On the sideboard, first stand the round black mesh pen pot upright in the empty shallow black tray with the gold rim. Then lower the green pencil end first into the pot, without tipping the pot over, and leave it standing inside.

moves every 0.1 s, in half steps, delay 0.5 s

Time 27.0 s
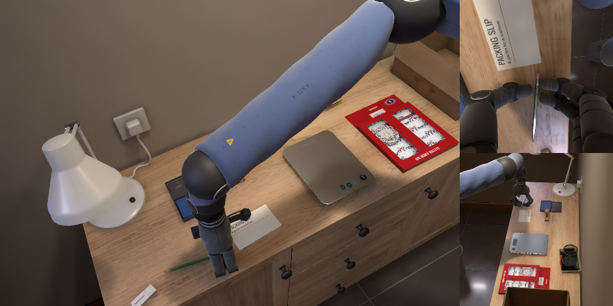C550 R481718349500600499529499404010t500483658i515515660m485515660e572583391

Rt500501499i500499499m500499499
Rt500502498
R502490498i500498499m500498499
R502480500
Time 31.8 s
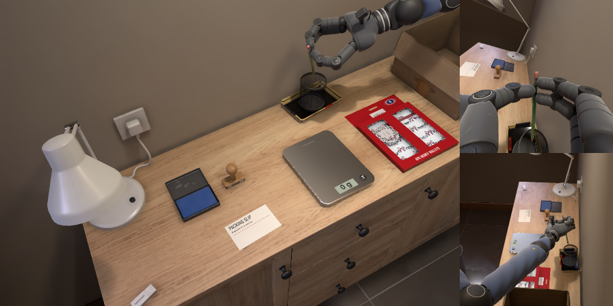C550 R546656465406530485475470592001t500486658i515510659m485510659e730592477

hold
R502496498
hold
R501494496
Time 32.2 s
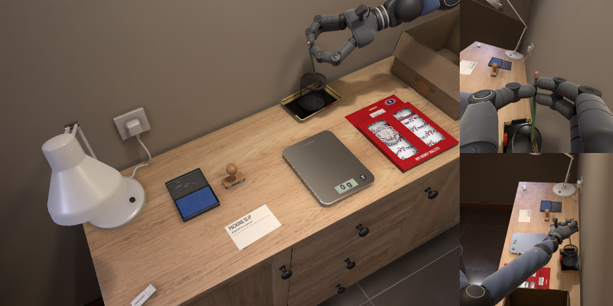C550 R546657468406530485476470592001t500486658i515510659m485510659e731592477

hold
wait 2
R502512498
R502530500500498500500
R503550504
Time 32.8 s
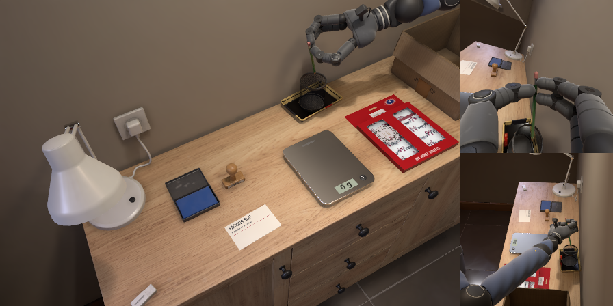C550 R546656468406530485476470592001t500486658i515510659m485510659e731592477

R504562507
R505568505
R505568505
R505562503
R503552504e480518502
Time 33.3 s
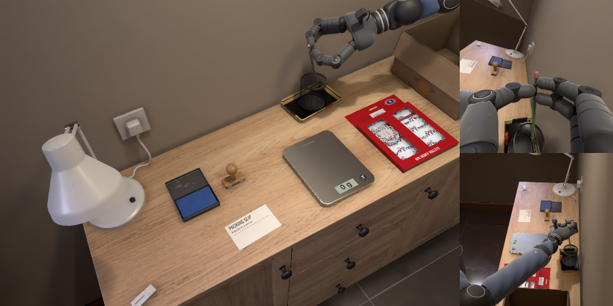C550 R547660468406530485475470592001t500486658i515510659m485510659e730593477

R502534502e484512501
R500518500
R504512499
R502506498
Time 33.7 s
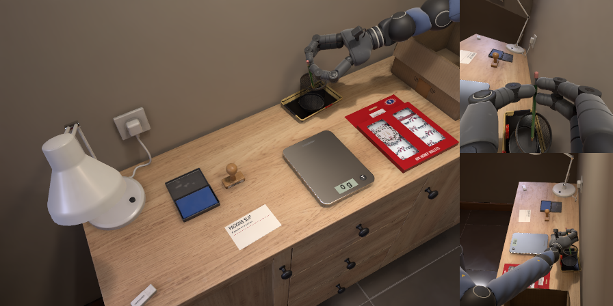C550 R547674470406530484475470592001t500486658i515510659m485510659e726598477

R502500498
hold
hold
hold
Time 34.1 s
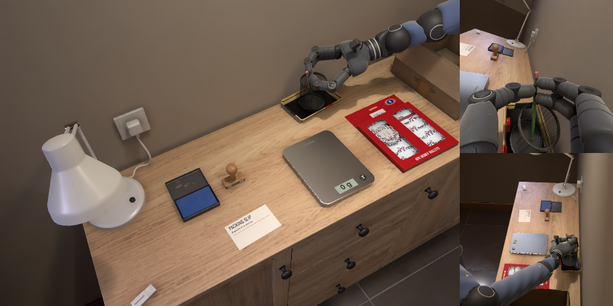C550 R547683471406530484475470592001t500486658i515510659m485510659e723601477

Rt500501500m500499500
Rt500499500i500499500m500499500
R504496499t500498500i500502500m500502500
R506494499t500497500i500503500m500504500
